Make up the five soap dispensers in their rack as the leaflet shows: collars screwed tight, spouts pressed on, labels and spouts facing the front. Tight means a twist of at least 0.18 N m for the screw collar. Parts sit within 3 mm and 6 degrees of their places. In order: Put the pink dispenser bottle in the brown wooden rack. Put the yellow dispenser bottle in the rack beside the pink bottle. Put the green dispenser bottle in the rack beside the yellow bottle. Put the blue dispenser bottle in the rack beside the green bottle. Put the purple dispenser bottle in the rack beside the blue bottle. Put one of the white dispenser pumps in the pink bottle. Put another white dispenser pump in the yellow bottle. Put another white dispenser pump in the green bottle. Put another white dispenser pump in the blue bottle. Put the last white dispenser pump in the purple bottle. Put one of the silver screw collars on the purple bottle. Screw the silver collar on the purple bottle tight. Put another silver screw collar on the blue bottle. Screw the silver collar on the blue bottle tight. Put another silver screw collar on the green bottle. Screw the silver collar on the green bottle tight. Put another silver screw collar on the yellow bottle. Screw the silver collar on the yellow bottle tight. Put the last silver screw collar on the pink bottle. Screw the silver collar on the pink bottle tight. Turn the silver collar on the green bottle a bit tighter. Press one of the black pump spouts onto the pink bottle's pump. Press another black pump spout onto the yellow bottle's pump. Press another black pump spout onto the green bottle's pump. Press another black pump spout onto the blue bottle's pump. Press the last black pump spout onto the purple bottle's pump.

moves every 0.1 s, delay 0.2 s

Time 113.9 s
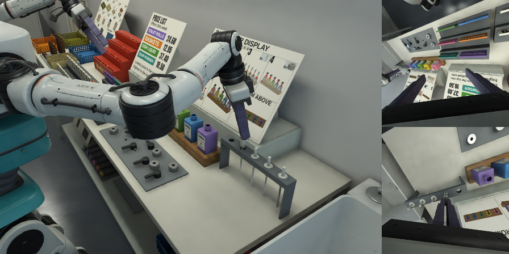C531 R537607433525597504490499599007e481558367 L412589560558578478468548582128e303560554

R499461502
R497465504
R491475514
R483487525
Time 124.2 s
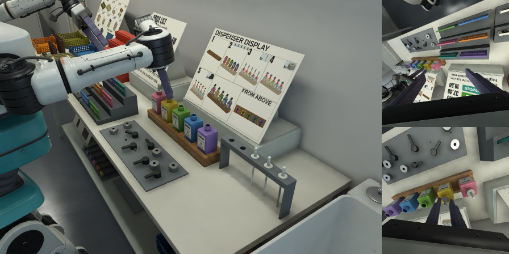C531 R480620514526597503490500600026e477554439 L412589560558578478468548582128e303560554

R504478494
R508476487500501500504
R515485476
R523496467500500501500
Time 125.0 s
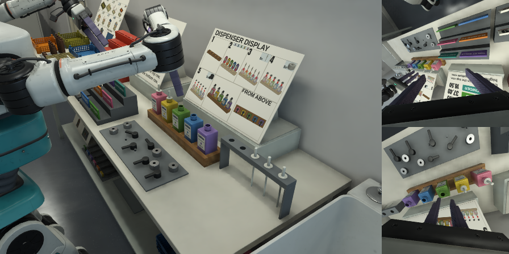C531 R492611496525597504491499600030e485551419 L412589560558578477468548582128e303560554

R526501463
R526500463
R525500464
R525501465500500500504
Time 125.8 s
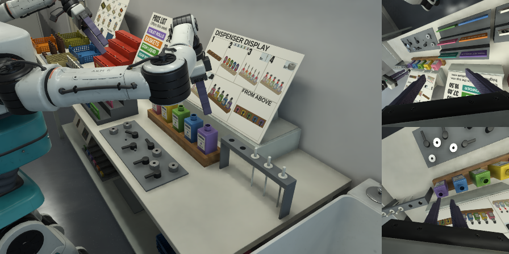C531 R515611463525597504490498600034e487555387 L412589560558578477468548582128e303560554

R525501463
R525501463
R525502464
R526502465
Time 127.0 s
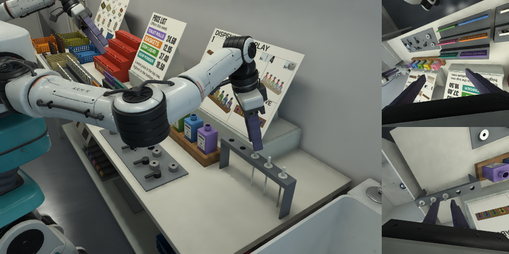C531 R543615422525597504490498600034e478560362 L412589560558578478468548582128e303560554

hold
hold
R500501500500500500503
R500502500
R500504500500500500496
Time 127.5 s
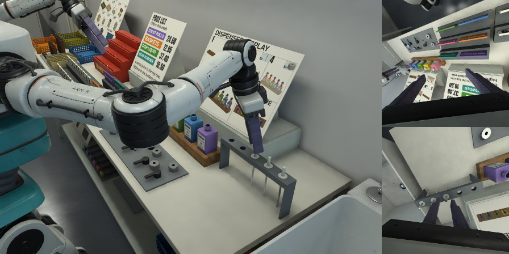C531 R543616422525597504491499600034e478560362 L412589560558578478468548582128e303560554

R501506501
R501506501
R501505501499500500494
R500505501
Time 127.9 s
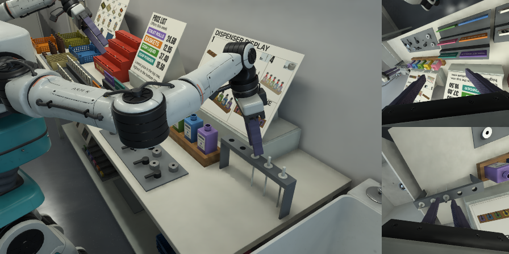C531 R543618422525597504491499600030e478560362 L412589560558578478468548582128e303560554

R500505501
R501506500
R501506500
R500505500
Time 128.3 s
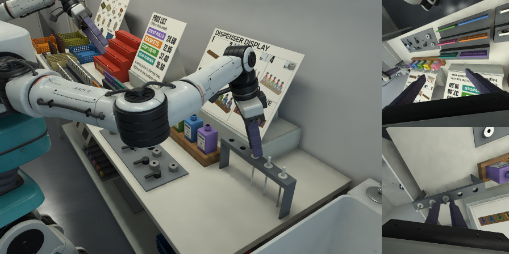C531 R544620423525597503491500600028e479561363 L412589560558578478468548582128e303560554

R500502500500500499503
hold
R500500500
hold
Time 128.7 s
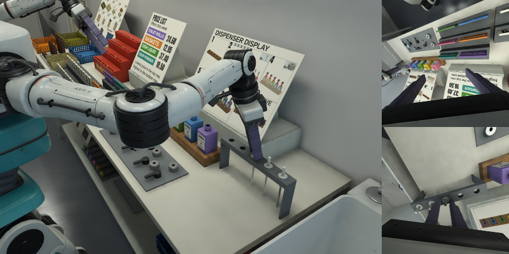C531 R544622423526597503491500600028e479561362 L412589560558578478468548582128e303560554

R500500500500500500495
hold
R500500500
R500500500500500500506
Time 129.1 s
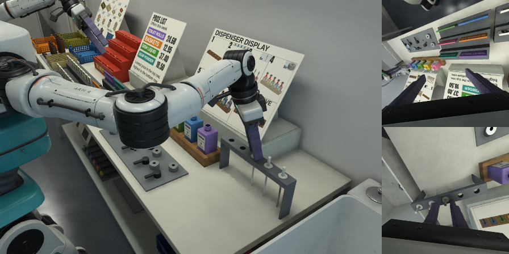C531 R544622423526597503491500600030e479561363 L412589560558578478468548582128e303560554

hold
R500500500500500500474
hold
hold
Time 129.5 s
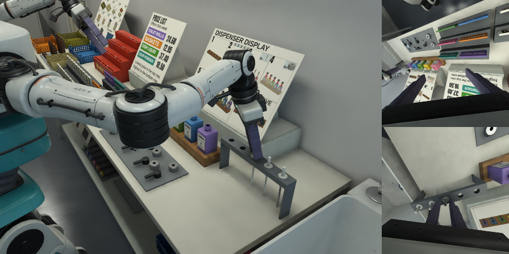C531 R544622423526597503491500600007e479561363 L412589560558578478468548582128e303560554

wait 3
R500496500
R500490500
R500483500
R500477500
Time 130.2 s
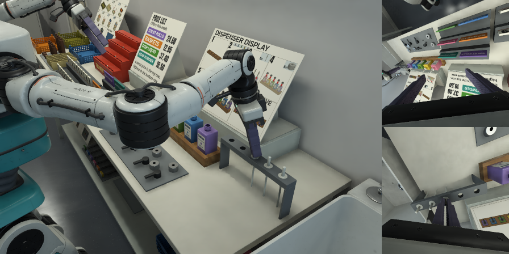C531 R544621422526597503490500600007e479561363 L412589560558578478468548582128e303560554

R500470500
R500465500
R500463500
R500461501
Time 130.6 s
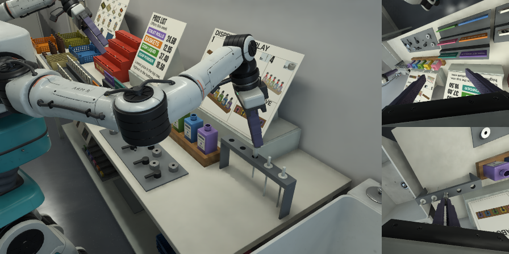C531 R544609422526597503490500600007e479559364 L412589560558578478468548582128e303560554

R500461502
R497463504e504486512
R489475515
R482487526
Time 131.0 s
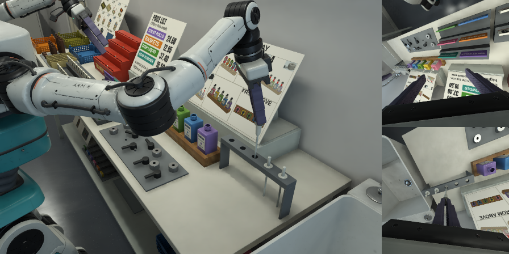C531 R544592423526597503490499600007e481554368 L412589560558578478467548582128e303560554

R479495531
R477499532
R476500533
R477500533501500501500
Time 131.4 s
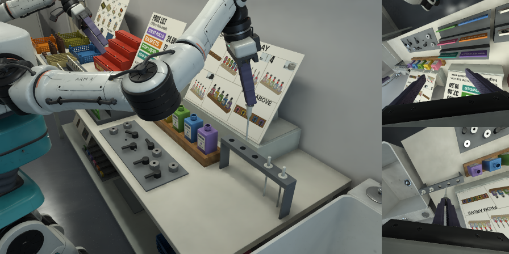C531 R536586434526596502491500600007e483552374 L412589560558578478467548582128e303560554

R477501532
R477501532
R477500533e503491520
R477500533
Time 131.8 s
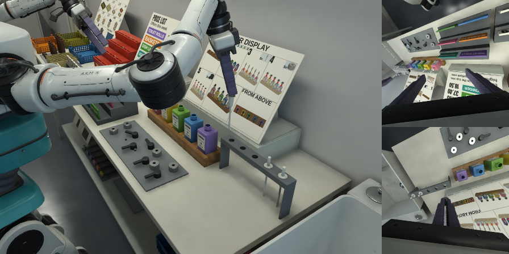C531 R525586449526597503491500600007e485550382 L412589560558578478467548582128e303560554

R477499532
R477499532
R477499533
R477500533
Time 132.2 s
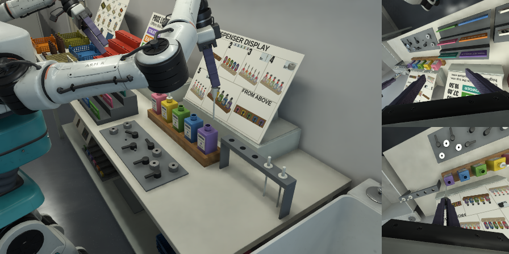C531 R515586463526597503491500600007e486546393 L412589560558578478467548582128e303560554

R478500532
R478500532
R477500532
R477500531
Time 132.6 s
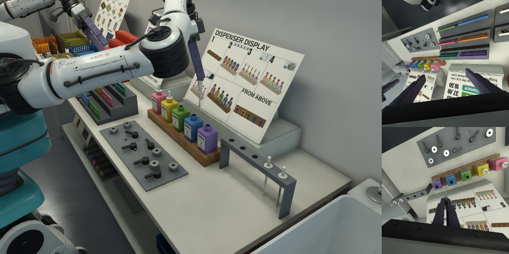C531 R505586478525597503491500600007e485544406 L412589560558578478467548582128e303560554

R479500530e493493527
R480501527
R485504521
R490509514
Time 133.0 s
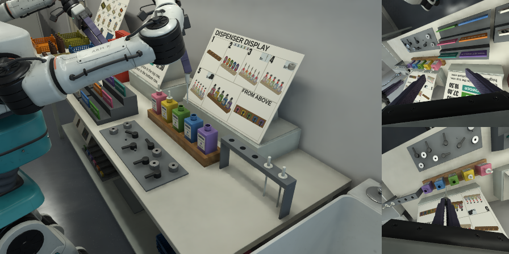C531 R494586493525597503491500600007e482541419 L412589560558578478467548582128e303560554

R496510507
R499508502
R500505500
hold
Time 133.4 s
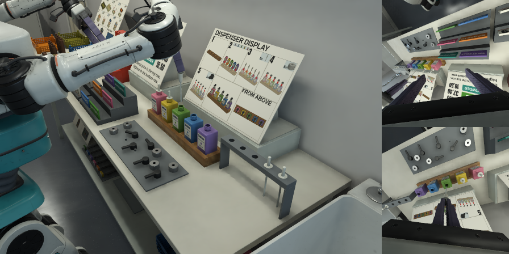C531 R491590497525597503491499600007e482542422 L412589560558578478468548582128e303560554

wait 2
R500500500
R500502500
R500505500
R500506500
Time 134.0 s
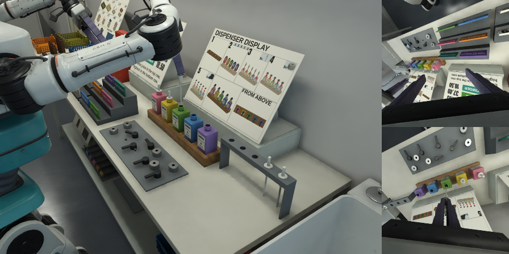C531 R491591497525597503491499600007e482543422 L412589560558578478468548582128e303560554

R500506499
R500506499
R500506500
R500505500
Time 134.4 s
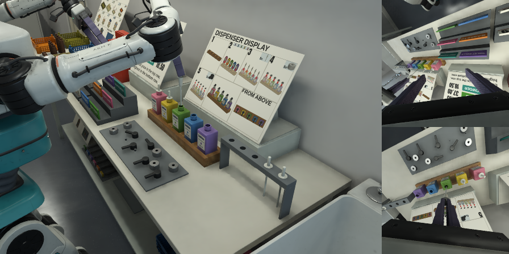C531 R491593497525597503491499600007e482544422 L412589560558578478468548582128e303560554

R500505500
R500506500
R500506500
R500505500
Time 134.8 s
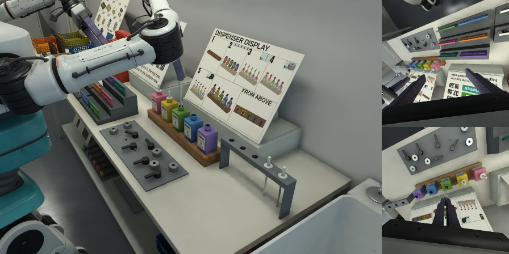C531 R491596497525597503491499600007e483545421 L412589560558578478468548582128e303560554

R500505500
R500506500
R500506500
R500506500
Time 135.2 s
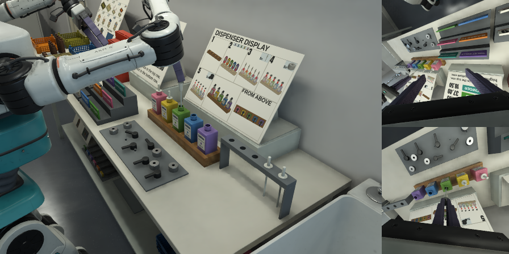C531 R491598497525597503491499600007e483546421 L412589560558578478468548582128e303560554

R500505500
R500505501
R500505501
R500505500
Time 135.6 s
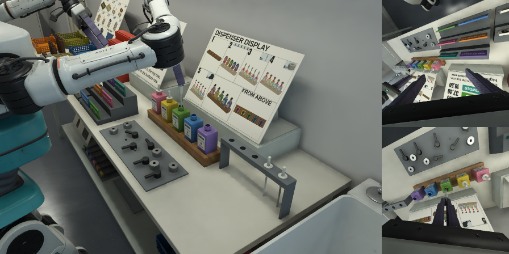C531 R491601497525597503491499600007e483548421 L412589560558578478468548582128e303560554

R500505500
R500506500
R500506500
R500506500
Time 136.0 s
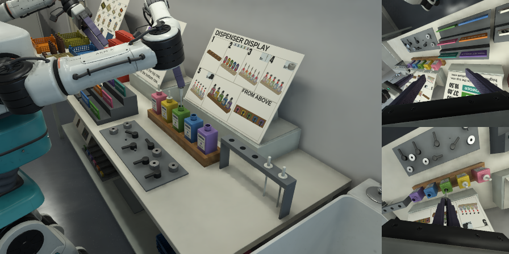C531 R491603497525597503491499600007e484549421 L412589560558578478468548582128e303560554

R500505500
R500505500
R500505500
R500506500
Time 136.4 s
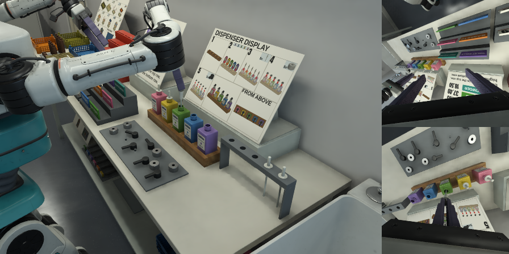C531 R491606497525597503491499600007e484550421 L412589560558578478468548582128e303560554

R500506500
R500506500
R500506500
R500505500
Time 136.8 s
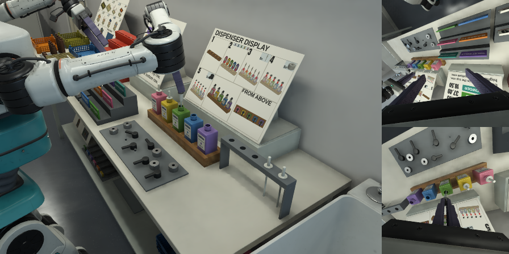C531 R491608497525597503491499600007e484551421 L412589560558578478468548582128e303560554

R500505500
R500506500
R500506500
R500505500
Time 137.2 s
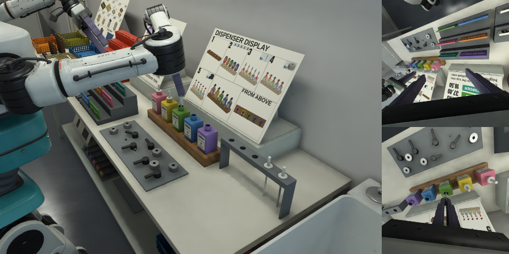C531 R491611497525597503491499600007e484552421 L412589560558578478468548582128e303560554

R500505500
R500506500
R500506500
R500505500
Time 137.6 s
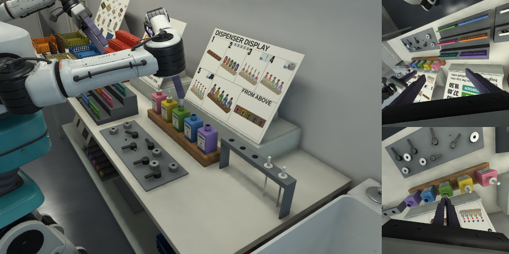C531 R491614497525597503491499600007e484553421 L412589560558578478468548582128e303560554

R500505500
R500505500
R500505500
R500505500
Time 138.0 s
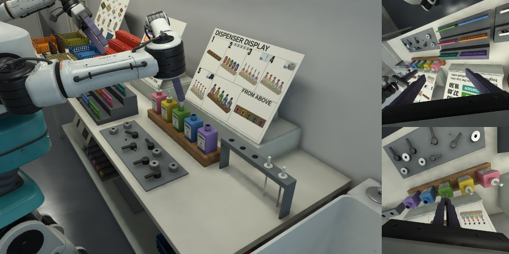C531 R491616497525597503491499600007e485554421 L412589560558578478468548582128e303560554

R500506500
R500506500
R500505500
R500503500
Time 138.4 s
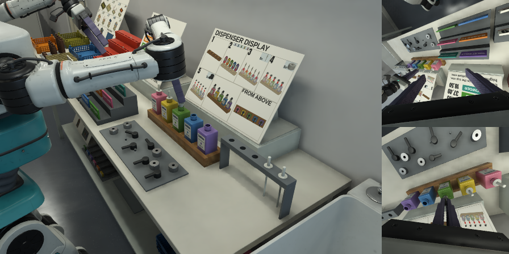C531 R491618497525597503491499600007e485555421 L412589560558578478468548582128e303560554

R500502500
R500502500
hold
R500501500
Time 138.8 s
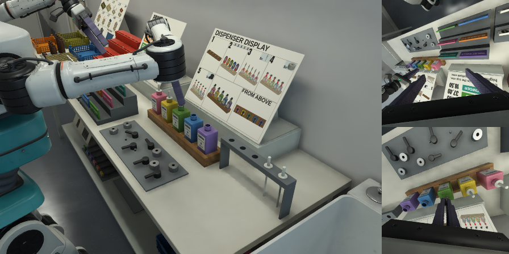C531 R491619497525597503491499600007e485556421 L412589560558578478468548582128e303560554

R500502500
hold
hold
hold
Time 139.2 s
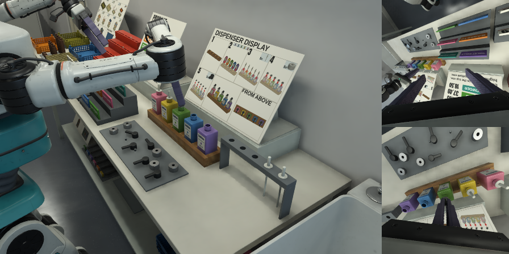C531 R491620497525597503491499600007e485556421 L412589560558578478468548582128e303560554

R500501500500499499519
hold
R500501500500500500500
hold
hold
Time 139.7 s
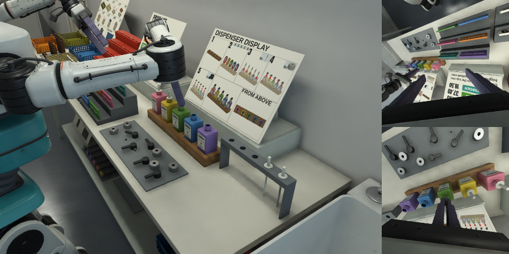C531 R491620497526596503490499599007e485556421 L412589560558578478468548582128e303560554

hold
hold
hold
R500492500
R501484499
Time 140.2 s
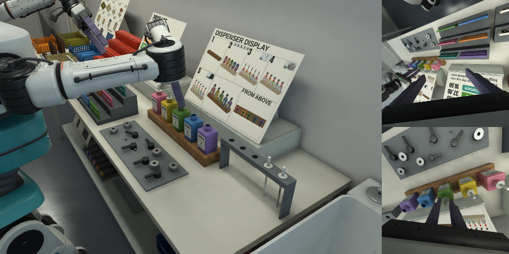C531 R491620497526597503490499600026e485556421 L412589560558578478468548582128e303560554

R503476496
R506473490500500500504
R513482480
R521495470
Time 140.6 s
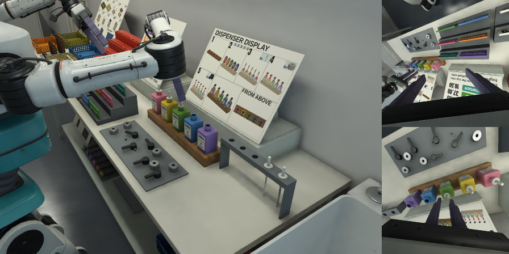C531 R492611495526597504490499599026e485552418 L412589560558578478468548582128e303560554

R524501466
R524501466e503500465
R524500466
R523500466
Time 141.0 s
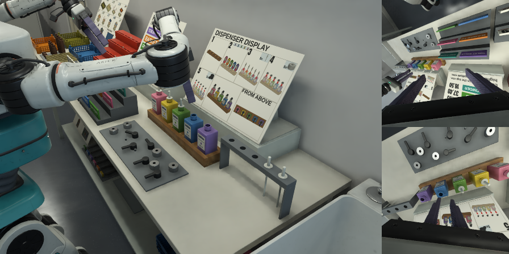C531 R502610481526596504490499599030e487553403 L412589560558578477468548582128e304560554

R523500466
R524501466
R524500467
R524500466
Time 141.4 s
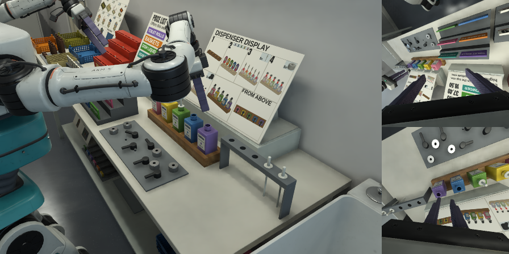C531 R513610465526597504490499599030e487555389 L412589560558578477468548582128e304560554

R524501466500501500500
R524501466500501501505
R525501466
R524501466
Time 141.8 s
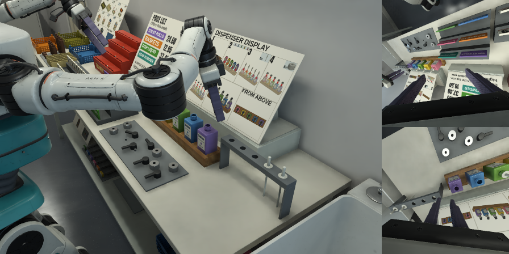C531 R523610450525597504490498600030e484557377 L412589560558578477468548582128e304561554

R523501466
R523501466499500499503
R524501466e493500484
R525501465
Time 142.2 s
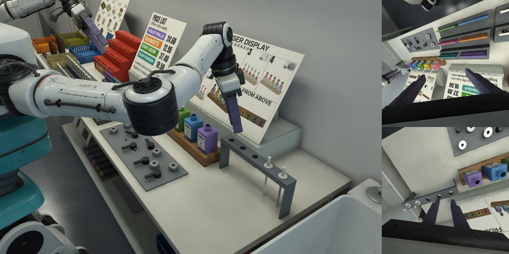C531 R534610435525597503490499600035e481559368 L412589560558578477468548582128e304561554

R524501465
R523502467
R521502470
R518503473
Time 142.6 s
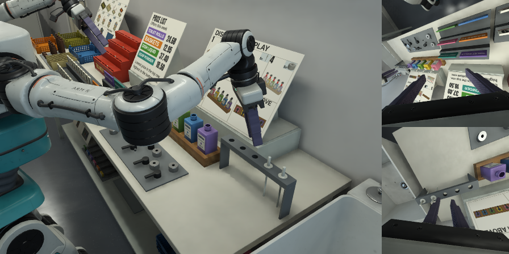C531 R545611420525597503490499600033e478560362 L412589560558578478468548582128e303560554

R511506484500500500504
R504509494
R501506498
hold
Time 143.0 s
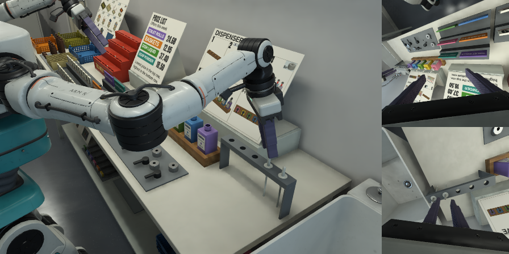C531 R550614412525597503490499600035e477560360 L412589560558578478468548582128e303560554

R500500500500500500497
hold
hold
hold
hold
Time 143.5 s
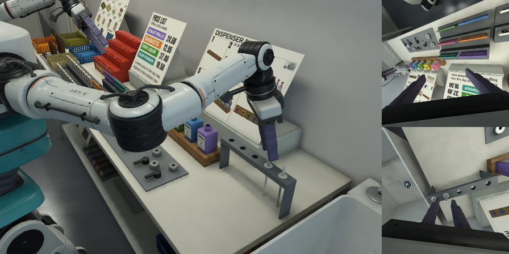C531 R550614412525597503490499600034e477560360 L412589560558578478468548582128e303560554

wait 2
R500501500
R501504500500500500503
R501506500500501500496
R500506500
R500505500
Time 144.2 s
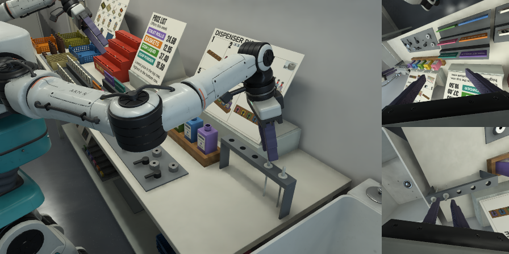C531 R550615412525597503490499600034e477561360 L412589560558578478468548582128e303560554

R501505500500500499506
R501505500
R500506500
R500506500
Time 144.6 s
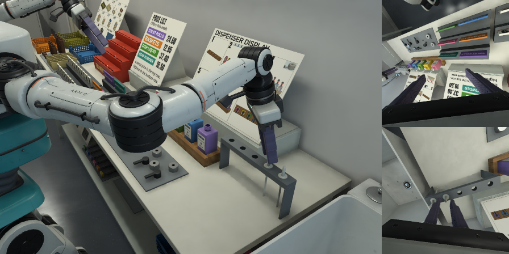C531 R550618412526597503491499600030e477561360 L412589560558578478468548582128e303560554

R501505501
R501505501500500500496
R500506500
R500506500
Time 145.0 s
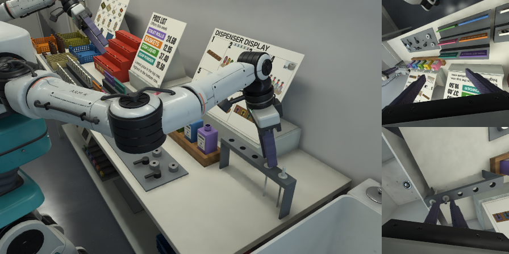C531 R551620412526597503491499600030e477561360 L412589560558578478468548582128e303560554

R500503500500500500506
hold
hold
hold
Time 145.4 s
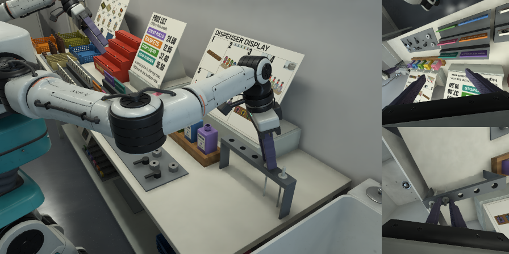C531 R551622412526597503491499600026e477561360 L412589560558578478468548582128e303560554

hold
R501500500500500500474
hold
R500500500
hold
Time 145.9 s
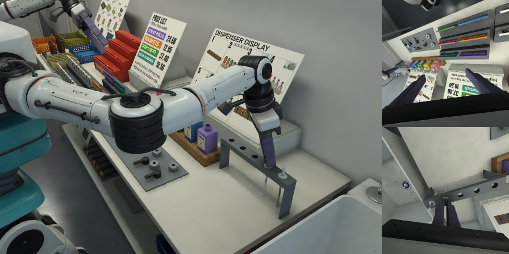C531 R551622412526597503491499600007e477561360 L412589560558578478468548582128e303560554

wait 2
R500496500
R500490500
R500483500
R500477500
